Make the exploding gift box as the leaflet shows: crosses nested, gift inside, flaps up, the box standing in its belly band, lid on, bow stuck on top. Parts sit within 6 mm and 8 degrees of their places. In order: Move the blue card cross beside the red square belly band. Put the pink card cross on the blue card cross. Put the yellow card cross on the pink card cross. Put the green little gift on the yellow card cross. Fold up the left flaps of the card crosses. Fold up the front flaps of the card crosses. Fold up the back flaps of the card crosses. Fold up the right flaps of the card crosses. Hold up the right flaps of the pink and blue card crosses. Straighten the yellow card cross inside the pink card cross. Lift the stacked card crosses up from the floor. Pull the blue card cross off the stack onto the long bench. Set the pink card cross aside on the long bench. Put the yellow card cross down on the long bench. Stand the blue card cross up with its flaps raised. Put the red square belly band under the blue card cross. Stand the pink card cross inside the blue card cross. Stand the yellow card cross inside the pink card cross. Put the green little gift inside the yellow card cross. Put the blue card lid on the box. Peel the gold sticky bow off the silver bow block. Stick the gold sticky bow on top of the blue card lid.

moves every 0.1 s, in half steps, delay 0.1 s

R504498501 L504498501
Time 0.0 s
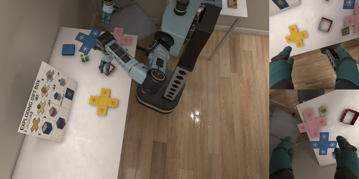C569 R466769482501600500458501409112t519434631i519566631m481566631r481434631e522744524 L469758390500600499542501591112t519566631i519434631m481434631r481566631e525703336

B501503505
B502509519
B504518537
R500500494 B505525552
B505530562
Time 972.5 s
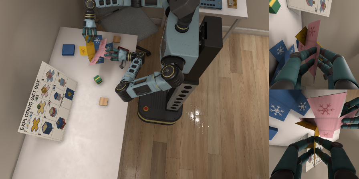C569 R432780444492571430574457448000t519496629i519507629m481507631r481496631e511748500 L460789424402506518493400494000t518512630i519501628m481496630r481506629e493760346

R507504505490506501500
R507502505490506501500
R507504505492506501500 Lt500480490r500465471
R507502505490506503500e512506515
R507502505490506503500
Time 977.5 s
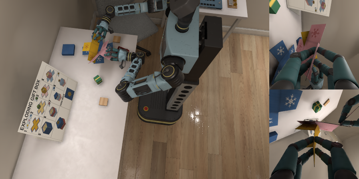C569 R441791453458522412564439454000t519496629i519506628m481507631r481496631e540771509 L460789424402506518493400495000t518513630i519502629m481493630r481504628e493760346

R506506501488508504500 Li499527478m499538469r499474483
R506506501490508503500 Lt501477487i499527477m499538469r499474483
R508506501490508503500i500474483m500465472 Li499527478m499538469r499474484
R508504499491508505500 Li499527478m499538469r499474484
R508504499490506503500 Li499527478m499538469r499474484
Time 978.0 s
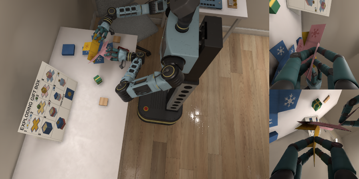C569 R442792454455516412564437455000t519496629i519506628m481507631r481496631e543773508 L460789424402506518493400495000t518513630i519501629m481493630r481504628e493760346

R504502499492506503500 Li499527478m499538469r499474484
Li499527477m499538469r499475484
Li499527477m499538469r499475484
Li499527477m499538468r499475484
Li499527477m499538468r499475484
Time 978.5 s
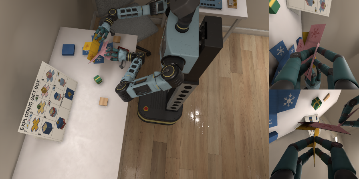C569 R442793454453514413564437456000t519496629i519506628m481507631r481496631e544775507 L460789424402506518493400495000t518513630i519501629m481493630r481504628e493760346

Rt500516492r500535471 Li499527477m499538468r499475484
Li499527477m499538469r499475485
Li499527477m499538468r499475485
R501498496 Lt501477487i499527477m499538468r499475485
Li499527477m499538468r499475485
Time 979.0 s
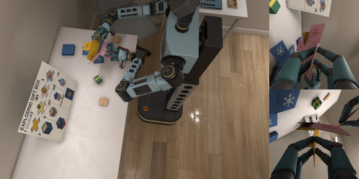C569 R442793454453514413564437456000t519495629i519506628m481507630r481496631e544775507 L460789424402506518493400495000t518513630i519501629m481494630r481504628e493760346

Li499527477m499538468r499475485
Li499527477m499538468r499475485
Li499527477m499538468r499475485
Li499527477m499538468r499475485
Li499527477m499538468r499475485
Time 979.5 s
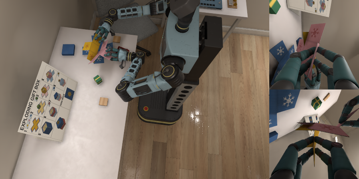C569 R442793454453513413563437456000t519495629i519506628m481507630r481496631e544775507 L460789424402505517494400495000t519512630i519501629m481494630r481504629e493760347

Li499527477m499538468r499475485
Li499527477m499538468r499475485
Li499527477m499538468r499475485
Ri500475484 Li499527477m499538468r499475485
Li499528476m499538467r499475485
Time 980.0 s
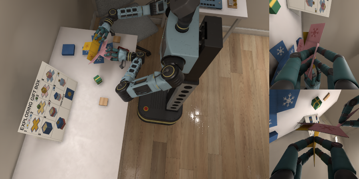C569 R442793454453513413563437456000t519495629i519506628m481507630r481496631e545775506 L460789424402505517493400494000t519512629i519501629m481494630r481504629e493760347

Li499528476m499539467r499475485
Li499528476m499539467r499475485
Li499528476m499538467r499475485
Li499528476m499538467r499475485
Li499528476m499539467r499475485
Li499528476m499539467r499475485
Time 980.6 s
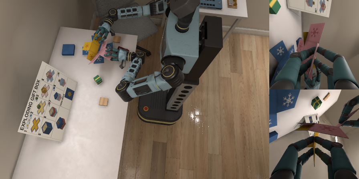C569 R442793454452513413563437456000t519495629i519506628m481507630r481496631e545775506 L460789424402505517493400494000t519512629i519501629m481494630r481504629e493760347

Li499528476m499539467r499475485
Li499528476m499538467r499475485
Li499528476m499538467r499475485
L502498498i499528476m499538467r499475485
R502496498496502503500 L502494498i499528476m499538467r499475485
R504492497494504503500 L502490498i499528476m499538467r499475486
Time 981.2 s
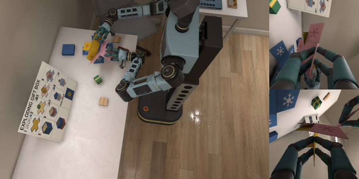C569 R442793454452513413563437456000t519495629i519506628m481507630r481496631e545775506 L460789424402506517493400494000t519512629i519501629m481494630r481504629e493760347

R504490497 L502486498i499528476m499539467r499476486
R504490497494506503500 L502484498i499528476m499539467r499476486
R504490497494506503500i500475485m500465471r500535470 L502484498i499528475m499539466r499476485
R506490497492506503500 L502484498i499528475m499539466r499476485
R505488495492506503500 L504486497i499528476m499539467r499476486
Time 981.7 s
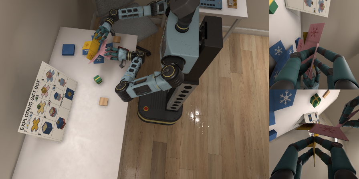C569 R443791454450510414563436456000t519495629i519506628m481507630r481496631e546776506 L460787424402506517493400494000t519512629i519501629m481494630r481504629e493759346

R505488495492506503500 L504486497i499528476m499539467r499476486
R505490495492506503500 L502486498
R506490497 L500486498i499528476m499539466r499476486
R506490497492506503500e510502501 L500486500i499528476m499539466r499476486
R506488497492506503500 L502486500i499528476m499539466r499476486
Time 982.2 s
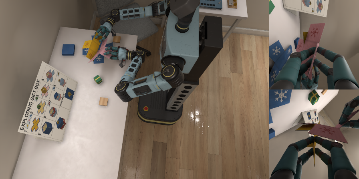C569 R443789453448506415563435457000t519495629i519506628m481507630r481496631e548777506 L460784423402505517493400495000t519512629i519501629m481494630r481504629e492758346

R506490497492506503500 L502484500i499528476m499539466r499476486
R506490497492506503500 L502484500i499528476m499539466r499477487
R504490497492506503500 L502484498i499528476m499539466r499477487
R504490497492508503500 L502484498
R506488497492508503500 L502486498
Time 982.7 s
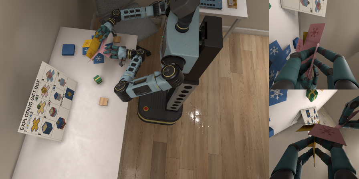C569 R444787453446503416562434457000t519495629i519506628m481507630r481496631e550777506 L460781424402506517494400495000t519512629i519501629m481494630r481504629e492757345

R505488495 L502486500
R506490497492506503500 L502486500
R506490497492506503500 L504486499
R506490497490508503500 L504486497
R505490495 L502486498
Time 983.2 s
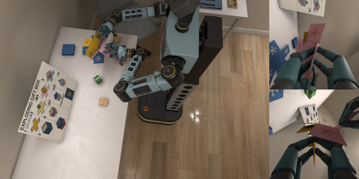C569 R445785453443500418562434458000t519495629i519506628m481507630r481496631e552778506 L460778424402505517494400495000t519513629i519501629m481494630r481504629e491756345

R505496495492506503500t500516492i500476486m500464470r500536469
R505500495492506503500 Lt500477487i499528476m499539466r499478488
R505502495492508503500
R503502495492508503500
R503502495492508503500
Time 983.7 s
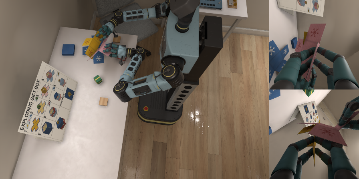C569 R446785453441496420561433458000t519495629i519506628m481507630r481496631e554779505 L460777423402505517494400495000t518513629i519501629m481494630r481504629e491756344

R503502495490508503500
R505502495
R505502495490506503500 L504498499
R505502495492506503500 Li499527476m499539465r499478488
R504504497492508503500
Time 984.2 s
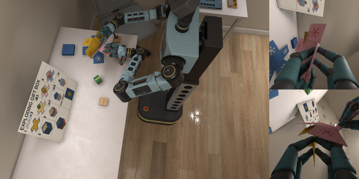C569 R446786453439493421561432459000t519495629i519506628m481507630r481496631e556781503 L460777423402505517494400495000t518513629i519502629m481494630r481504629e491756345

R504504497492508503500 Li499527477m499540465r499478489
R504504497490508503500 Li499527477m499540465r499479489
R505502495 Li499527477m499540465r499479489
R505502495492508503500 Li499527476m499540464r499479488
R505502495493508505500 Li499527476m499540464r499479488
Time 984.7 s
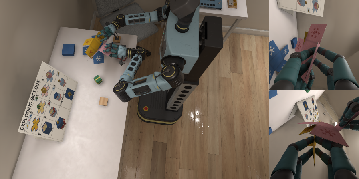C569 R447787453436489424560431459000t519495629i519506628m481507630r481496631e558782500 L460777423402505517494400495000t518513629i519502628m481493630r481504629e491756345

R505502495491508505500 Li499527476m499540464r499479488
R505502495490508503500 Li499527477r499479489
R503504495490508503500 Li499527477m499540464r499479489
R503504494t500515493i500477487m500464469r500536468 Li499527477m499540464r499479489
R503504494492506503500 Li499527477m499540464r499479489
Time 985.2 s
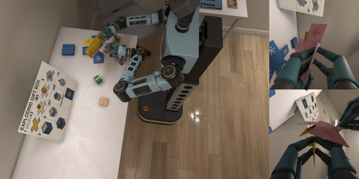C569 R448787453434486426560431460000t519495629i519506628m481507630r481496631e560784497 L460777423402505517494400495000t518513629i519502628m481493630r481504629e491756345

R505504493492508503500 Li499527477m499540464r499479489
R505502495492508503500 Li499527477m499540464r499479489
Li499527477m499540464r499479489
Li499527477m499540464r499479489
Li499527477m499540464r499479489
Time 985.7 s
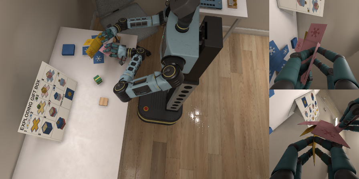C569 R448788452432483428560430460000t518495630i519505628m481507630r481496631e561785494 L460777423402505517494400495000t518513629i519502628m481493630r481504629e491756345

R502500498t501516492i499478488 Li499527477m499540463r499479488
Li499527477m499540463r499479488
Li499527477m499540463r499479488
R501498496 Li499527477m499540463r499479488
Li499527477m499540463r499479488
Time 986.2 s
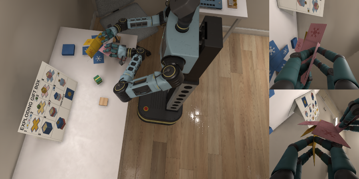C569 R448788452432483429560430460000t519495630i519505628m481507630r481496631e562785494 L460777423402505517494400495000t518513629i519502628m481493630r481504629e491756345

Li499527477m499540463r499479488
Li499527477m499540463r499479488
Li499527477m499540463r499479488
Li499527477m499540463r499479488
Li499527477m499540463r499479489
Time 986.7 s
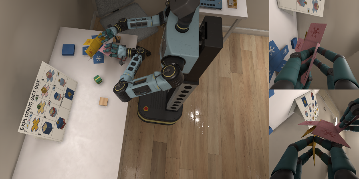C569 R448788452432483429559430460000t519495630i519505628m481507630r481496631e562785494 L460777423402505517494400495000t518513629i519502628m481493630r481504629e491756345

Li499527477m499540463r499479489
Li499527477m499540463r499479488
Li499527477m499540463r498478488
Li499527477m499540463r498478488
Li499527477m499540463r498478488
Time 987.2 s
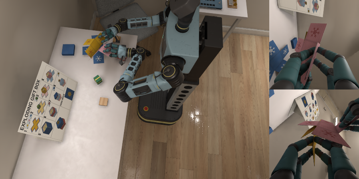C569 R448788452432483429559430460000t519495630i519505628m481507630r481496631e562785494 L460777423402505517494400495000t518513629i519502628m481494630r481504630e491756345

Li499527477m499540463r498478488
Li499527477m499540463r498478488
Ri500479488 Li499527477m499540462r498478488
Li499527477m499540462r498478488
Li499527477m499540462r498478488
Li499527477m499540462r498478488
Lt501477487i499527477m499540462r498478488
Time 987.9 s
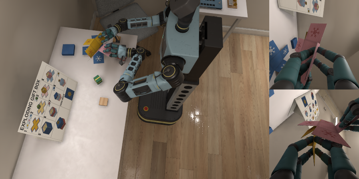C569 R448788452432482429559430460000t519495630i519506628m481507630r481496631e562785494 L460777423402505516494400495000t518513629i519502628m481494630r481504630e491756345

Li499527477m499540462r498478488
Li499527477m499540462r498478488
Li499527477m499540462r498478488
Li499527477m499540462r498478488
Li499527477m499540462r498478488
Li499527477m499540462r498478487
Li499527477m499540461r498478487
Li499527477m499540461r498478487
Li499527477m499540461r498478487
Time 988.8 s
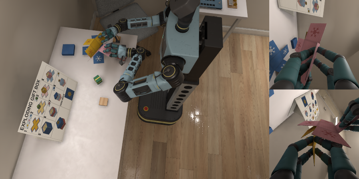C569 R448788452432482429559430460000t519495630i519506628m481507630r481496631e562785494 L460777423402505516494400494000t519513629i519502628m481494630r481505630e491756345

Li499527477m499540461r498478487
Li499527477m499540461r498478487
Li499527477m499540461r498478487
Rt499517492i500479489r500537467 Li499527477m499540461r498478487
Li499527477m499540461r499478487
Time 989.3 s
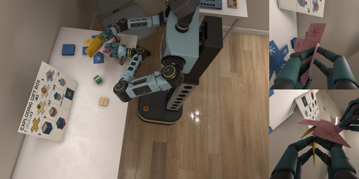C569 R448788452432482429559430460000t519495630i519506628m481507630r481496631e562785494 L460777423401505516494400494000t519513629i519502629m481494630r481505630e491756345

Li499527477m499540461r499476487
Lt500478488i499527477m499537463r499472484
R502498500498500500500t500516491i500477487 Li499527478m499537464r499471483
Li499527478m499536464r499470482
Li499527478m499536464r499470482
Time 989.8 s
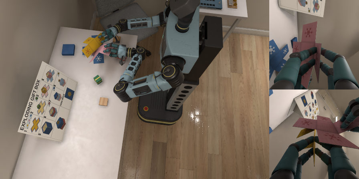C569 R448788452431481430559430461000t518495630i519506629m481507630r481497630e562786493 L460777424402506517493400493000t519512629i519502628m481498629r481508631e491756345

R504500497498502500500 Li499527478m499536465r499470482
R503502495498504502500 Li499527478m499536465r499470482
R505504495496504503500e507510475 Li499527478m499536465r499469482
R505504495494504503500 Li499527478m499536465r499469481e496494503
R505504495494504503500
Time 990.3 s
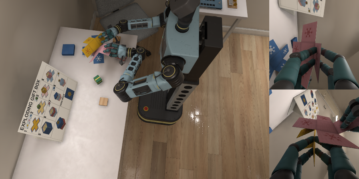C569 R449789452431480431559430461000t518495630i519506629m481507630r481497630e563786491 L460777424402506517493400493000t519512629i519502628m481498629r481508631e491756345

R505506495494506503500
R505506495494506503500
R505504495492506501500
R505504495492506501500
R505504495494506503500e506508469
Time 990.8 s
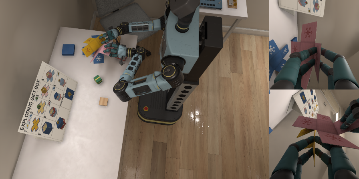C569 R449790451429476434559429462000t518495630i519506629m481507630r481497630e564788486 L460777423402506517493400493000t519512629i519502628m481498629r481508631e490755345

R505504495496504503500
Li499526478r499469480
hold
Li499526479m499535466r499468480
hold
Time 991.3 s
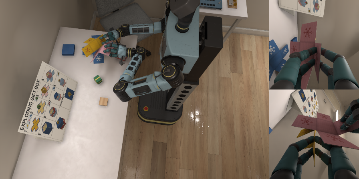C569 R450790451427473437559428463000t518495630i519506629m481507630r481497630e565789482 L460777423402506517493400493000t519512628i519501628m481498629r481508631e490755345

R502498500
hold
hold
Rt500517490m500465470
hold
hold
hold
hold
Li499526479m499535467r499468479
hold
hold
Ri500477486m500465472r500536468
hold
hold
hold
hold
Lr500467478
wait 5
R499490506504498501500 L500500482
R494478513510496501500 L497502462
R489462524518492502500 L495504436t499479489i500526480m500535468r500467477
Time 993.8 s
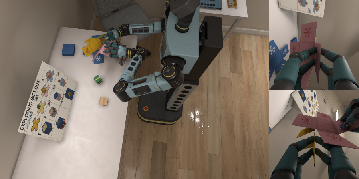C569 R450790451428474436559429462000t518495630i519506629m481507630r481497630e565789483 L460777422402506517493400493000t519512628i519501628m481498629r481508631e490755345

R486452530527488502500 L493506416
R488450530531486504500 L493508404500498502500
R491456525533484504500 L492508398498494502500
R500470514533484506500 L494510398496490503500e520476423
R507484505533484506500 L496510398494488503500
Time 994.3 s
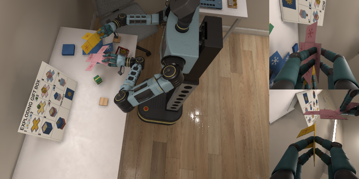C569 R447781457434486426564438455000t518495630i519506629m481507630r481497630e561785495 L458779405401505516494400494000t518512628i519501628m481498629r481508631e492752329

R512492496531484506500 L496510400495486505500
R511494492531484504500 L498510399495486505500e542492426
R513496490533484504500 L498510395495486505500
R511496490533486504500i499476486m500465473 L498510393497488505500m500534469r500466476
R513496490533486504500 L496510394497488505500
